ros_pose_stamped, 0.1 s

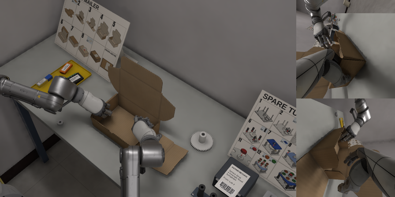R 659 -123 84, 73 10 -67, 4 98 19, 69, tips 12 8 134, 26 94 136, 6 93 136, -11 43 71. L 631 105 37, 58 2 -81, -6 100 -2, 4, tips 16 -36 134, 26 -56 135, 7 -57 135, -11 -47 60. Base. Camera 61 -630 1202, 49 42 -76, 65 -76 0
right_pose: {position: {x: 0.6593, y: -0.1226, z: 0.0840}, orientation: {x: 0.055, y: 0.912, z: 0.077, w: 0.398}}
right_gripper: {position: 0.0694}
right_thumb: {thumb_x: 0.0116, thumb_y: 0.0079, thumb_z: 0.1343}
right_index: {index_x: 0.0256, index_y: 0.0936, index_z: 0.1355}
right_middle: {middle_x: 0.0064, middle_y: 0.0934, middle_z: 0.1355}
right_ring: {ring_x: -0.0107, ring_y: 0.0433, ring_z: 0.0710}
left_pose: {position: {x: 0.6311, y: 0.1047, z: 0.0367}, orientation: {x: -0.033, y: 0.952, z: 0.001, w: 0.304}}
left_gripper: {position: 0.0039}
left_thumb: {thumb_x: 0.0162, thumb_y: -0.0365, thumb_z: 0.1341}
left_index: {index_x: 0.0264, index_y: -0.0560, index_z: 0.1352}
left_middle: {middle_x: 0.0072, middle_y: -0.0573, middle_z: 0.1346}
left_ring: {ring_x: -0.0114, ring_y: -0.0467, ring_z: 0.0600}
base: {forward: 0.0000, left: 0.0000, turn_left: 0.000}

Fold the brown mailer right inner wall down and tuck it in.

right_pose: {position: {x: 0.6481, y: -0.1300, z: 0.1044}, orientation: {x: 0.060, y: 0.936, z: 0.096, w: 0.334}}
right_gripper: {position: 0.0696}
right_thumb: {thumb_x: 0.0116, thumb_y: 0.0075, thumb_z: 0.1342}
right_index: {index_x: 0.0255, index_y: 0.0932, index_z: 0.1355}
right_middle: {middle_x: 0.0064, middle_y: 0.0936, middle_z: 0.1355}
right_ring: {ring_x: -0.0106, ring_y: 0.0438, ring_z: 0.0708}
left_pose: {position: {x: 0.6317, y: 0.1053, z: 0.0307}, orientation: {x: -0.034, y: 0.953, z: 0.001, w: 0.301}}
left_gripper: {position: 0.0000}
left_thumb: {thumb_x: 0.0182, thumb_y: -0.0565, thumb_z: 0.1275}
left_index: {index_x: 0.0236, index_y: -0.0476, index_z: 0.1315}
left_middle: {middle_x: 0.0063, middle_y: -0.0508, middle_z: 0.1316}
left_ring: {ring_x: -0.0113, ring_y: -0.0467, ring_z: 0.0599}
base: {forward: 0.0000, left: -0.0001, turn_left: 0.000}
